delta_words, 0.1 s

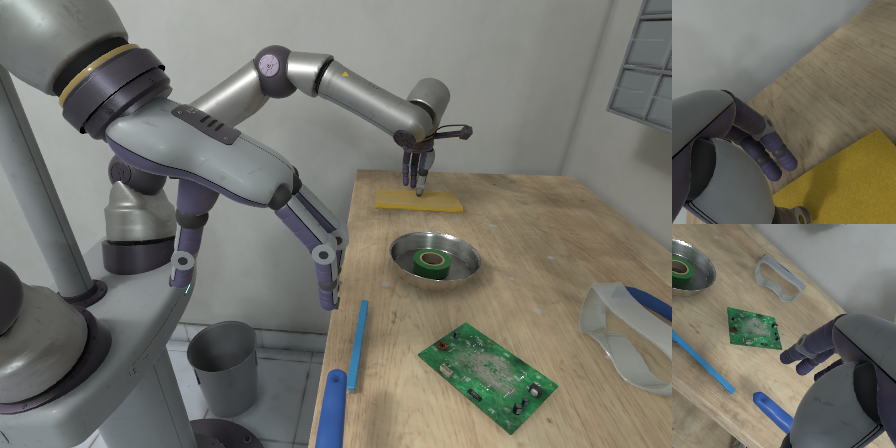R -71 184 255, 0 100 0, 100 0 2, 106, tips 16 -12 136, 28 115 137, 6 116 138, -18 116 134. L 205 343 841, -1 100 0, -13 0 -99, 33, tips 17 -27 137, 25 -76 138, 6 -77 138, -14 -77 134. Camera 372, 0 47 88, 100 0 0

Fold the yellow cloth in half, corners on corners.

L down 10 tipaway 0 open 1t500500500i500500500m500500500r500500500
